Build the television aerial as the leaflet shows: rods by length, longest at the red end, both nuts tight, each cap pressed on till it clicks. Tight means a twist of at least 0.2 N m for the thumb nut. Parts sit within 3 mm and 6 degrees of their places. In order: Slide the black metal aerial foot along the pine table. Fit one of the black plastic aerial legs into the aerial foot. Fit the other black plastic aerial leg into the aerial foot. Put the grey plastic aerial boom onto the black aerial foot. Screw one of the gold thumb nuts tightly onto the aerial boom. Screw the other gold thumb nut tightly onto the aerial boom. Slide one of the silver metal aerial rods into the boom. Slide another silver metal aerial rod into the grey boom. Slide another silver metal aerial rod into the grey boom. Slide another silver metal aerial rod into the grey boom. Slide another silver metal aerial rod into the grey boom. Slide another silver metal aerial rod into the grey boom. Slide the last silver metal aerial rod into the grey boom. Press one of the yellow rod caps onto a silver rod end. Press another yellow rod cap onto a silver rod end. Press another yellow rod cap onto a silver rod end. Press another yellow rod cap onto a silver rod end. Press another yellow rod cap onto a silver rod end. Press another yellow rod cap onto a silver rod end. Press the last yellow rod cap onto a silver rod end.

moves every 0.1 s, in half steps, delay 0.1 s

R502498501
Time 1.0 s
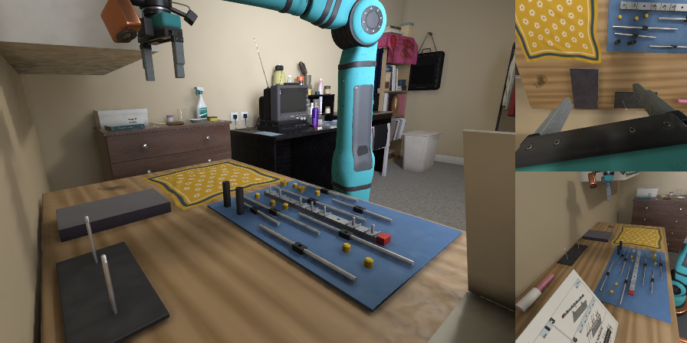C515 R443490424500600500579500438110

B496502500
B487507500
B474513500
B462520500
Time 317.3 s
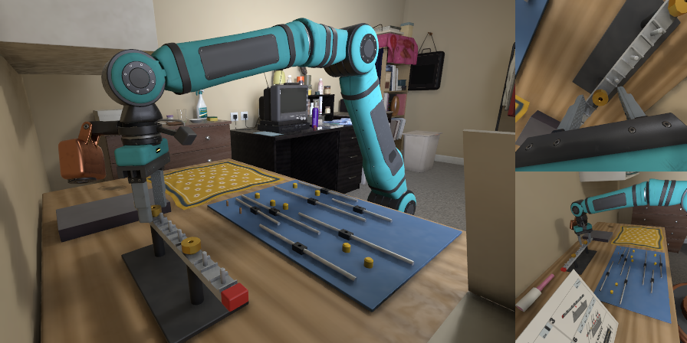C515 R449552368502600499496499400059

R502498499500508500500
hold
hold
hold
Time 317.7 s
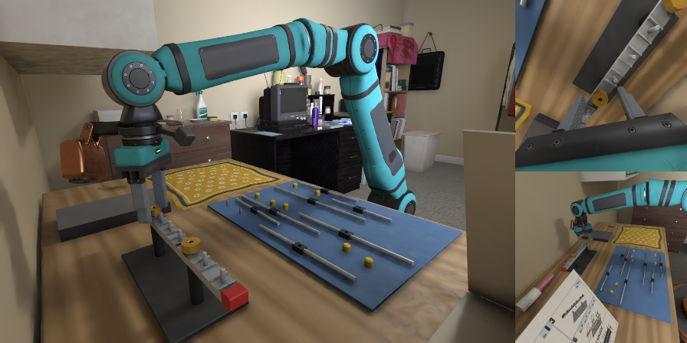C515 R449552368502600499492499400059

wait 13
R502498501500488500500
R502498501500466500500
R502498501500444500500
R502498501500428500500
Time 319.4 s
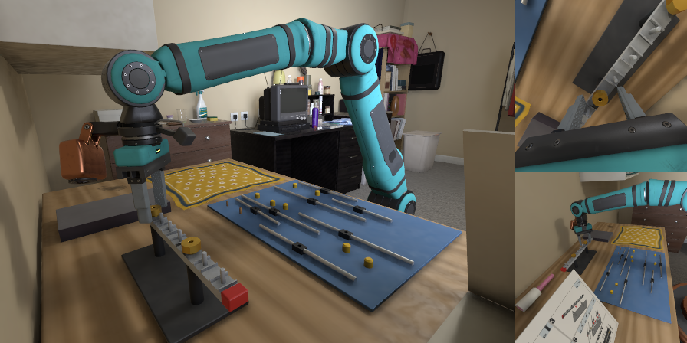C515 R449552368502600499497499400059

R498498501501422502500
R500498500499418502500
R504498501500518500500
hold
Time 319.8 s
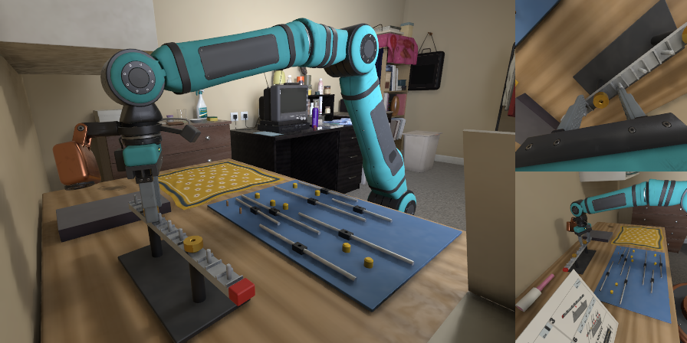C515 R449552368502600500531500405059

hold
hold
hold
R502498501500506500530
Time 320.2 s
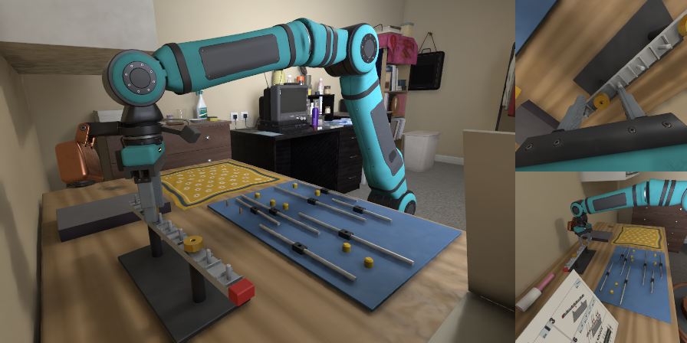C515 R449552368502600500515499401058

R502498501500508500500
R502498501500510500500
R502496501500512500500
R502496501500512500500
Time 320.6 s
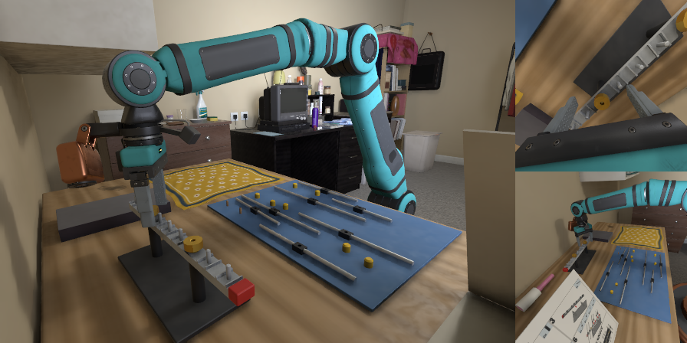C515 R449552368502600499511499401088

R502496499500512500500
R502496499500512500500
R502496499500512500500
R502498499500510500500
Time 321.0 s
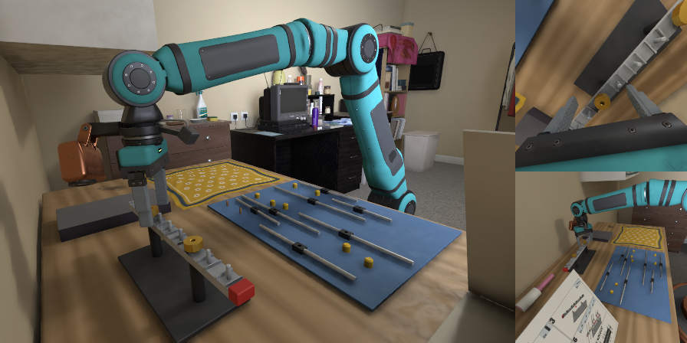C515 R449552368503600499505499400088

R502498501500508500500
hold
hold
hold
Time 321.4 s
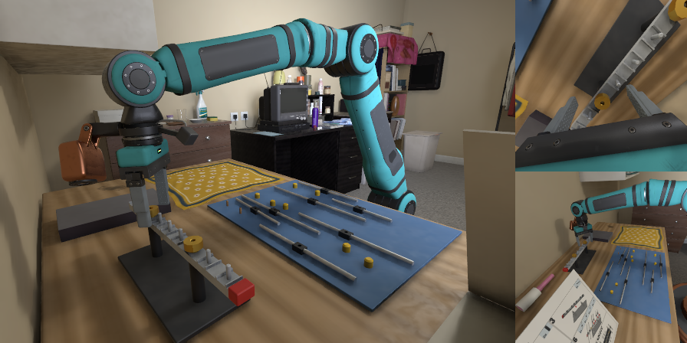C515 R449552368503600499500499400088

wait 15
R502496499501500502500
hold
R501496502501500504500
R501498502501500504500
R501498502501500504500
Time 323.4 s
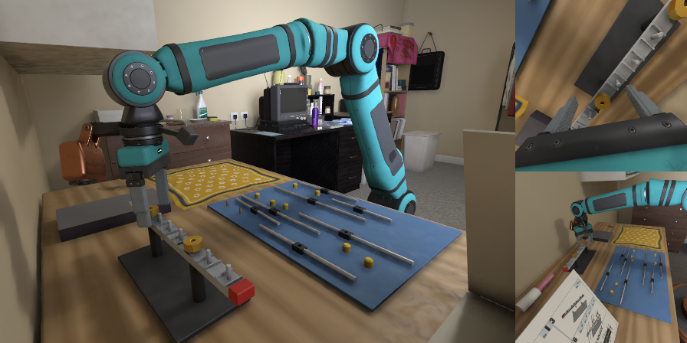C515 R449552368502600499500499400088

hold
hold
hold
R502496499500488500500
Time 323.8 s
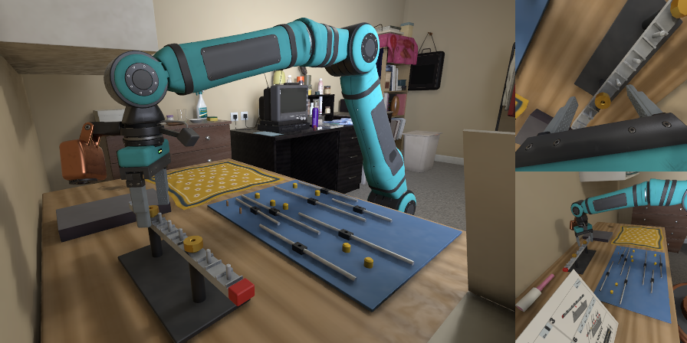C515 R449552368501600500500500400088

R502496499500470500500
R502496499500450500500
R502498499501436502500
R502498499501430502500
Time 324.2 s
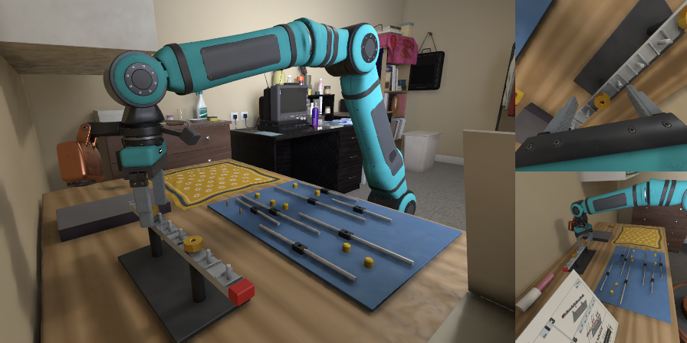C515 R449552368501600500515500401088

R502498499500428500500
R507498502500518500500
hold
hold
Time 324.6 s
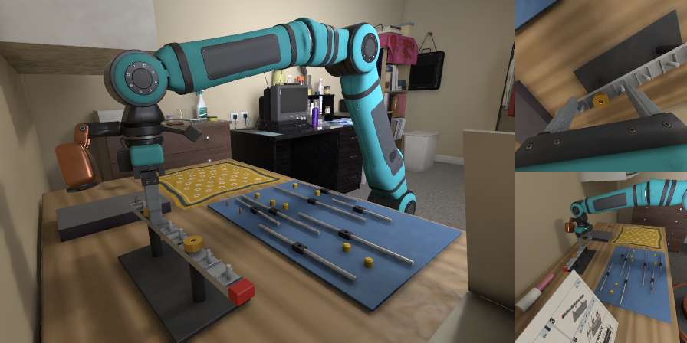C515 R449552368500600500537500407088

R500498500500528500500
hold
R500498500500506500522
R502498501500508500500
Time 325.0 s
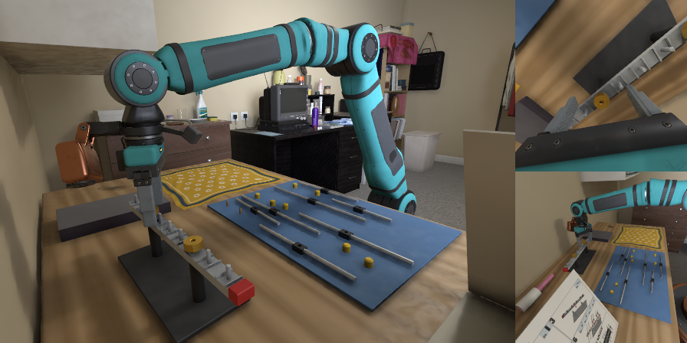C515 R449552368500600500521500402088

R502500501500510500500
R502498501500510500500
R502496501501512502500
R502496499501512502500
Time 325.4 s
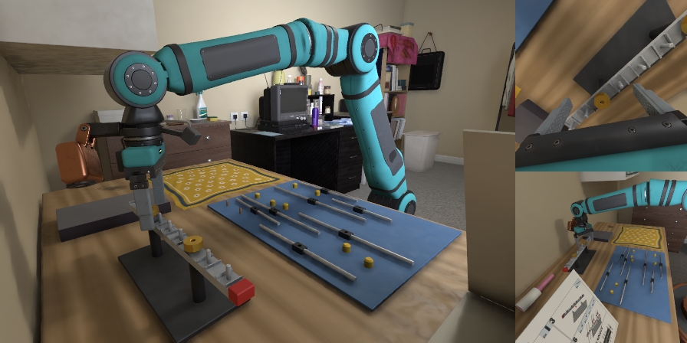C515 R449552368501600500516500401110

R502496499501512502500
R504496499500512500500
R504496499500512500500
R504496499500510500500
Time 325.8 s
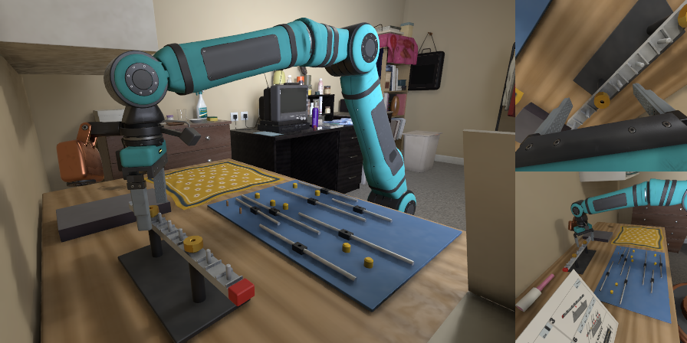C515 R449552368500600500510500401110

hold
hold
hold
hold
hold
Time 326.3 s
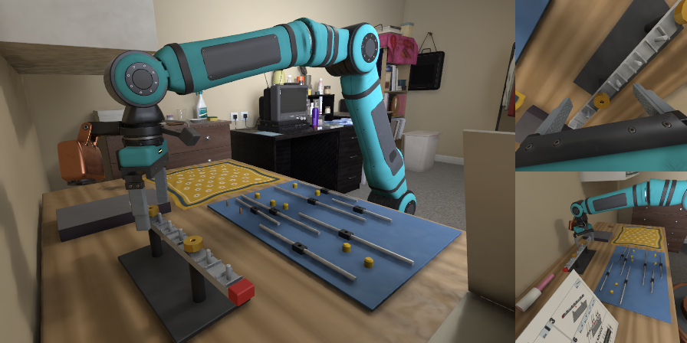C515 R449552368500600500506500400110

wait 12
R502496501500486500500
R502496501500462500500
R502496501500438500500
R502498499500424500500
R500498500500418500500
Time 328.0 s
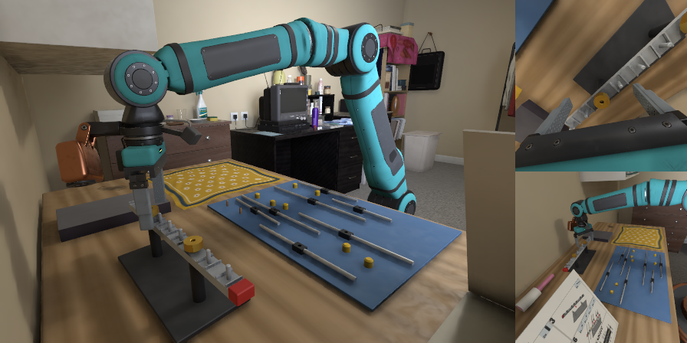C515 R449552368500600500520500402110

R500498500500414500500
R500496500500414500500
R502496499500414500500
R502496499500414500500
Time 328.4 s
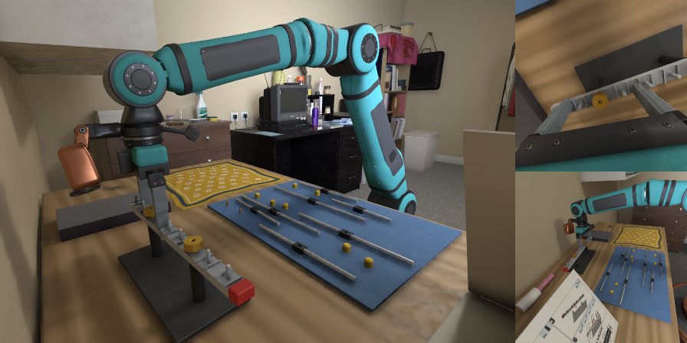C515 R449552368500600500560500420110

R502496499498428501500
R502496499498450501500
hold
R504498501
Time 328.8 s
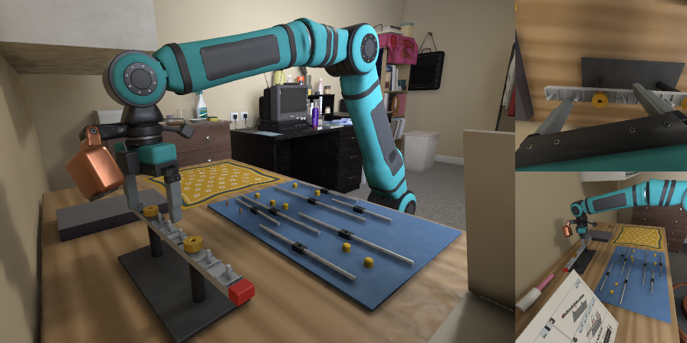C515 R449552368500600500586500449110

hold
hold
hold
hold
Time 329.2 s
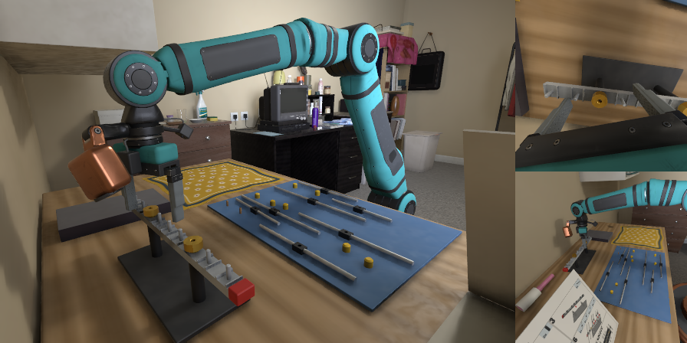C515 R449552368500600500588500453110

R504496501500502500497
hold
R504496499500500500497
hold
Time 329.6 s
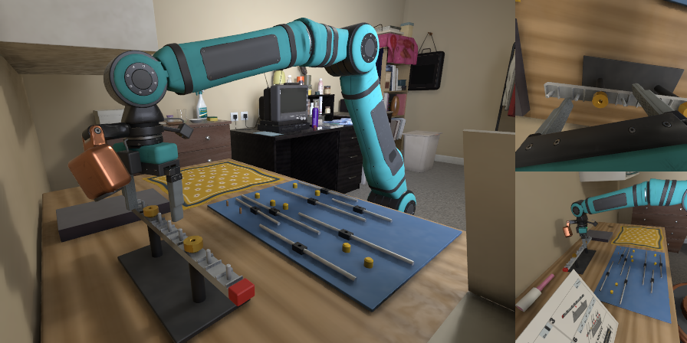C515 R448552368500600500588500453105

R504498499500500500497
R502498499
R502498501500500500497
R501498502
